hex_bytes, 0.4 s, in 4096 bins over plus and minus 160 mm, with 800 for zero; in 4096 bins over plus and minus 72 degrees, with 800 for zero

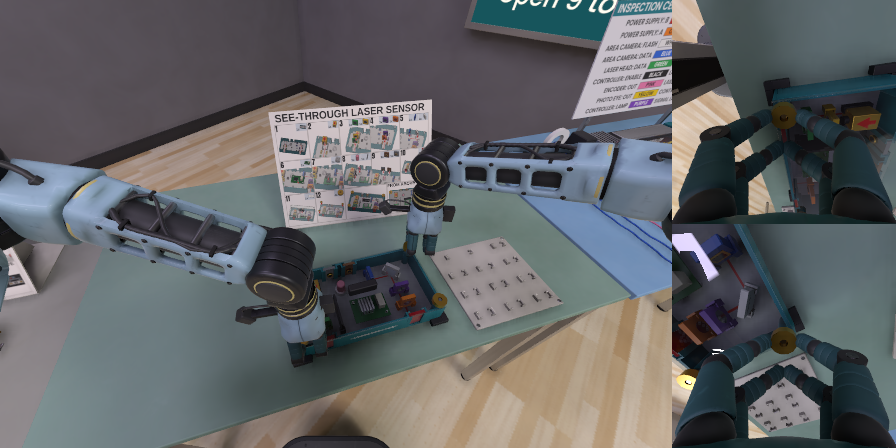R 185 476 373, 8 100 -1, 18 0 98, 21, tips 18 -19 130, 19 19 130, -19 6 126, -19 -6 126. L -44 475 174, 8 100 1, -12 0 99, 21, tips 19 18 130, 19 -19 130, -19 -6 126, -19 6 126. Base. Head 0 47. Camera 549, 0 73 68, 100 0 0

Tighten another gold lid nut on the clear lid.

8557527FA87F7FBD90F1880080080080080080080080080080080080085974C7FD87A7FDD90F1C800800800800800800800800800800800800800800800800800
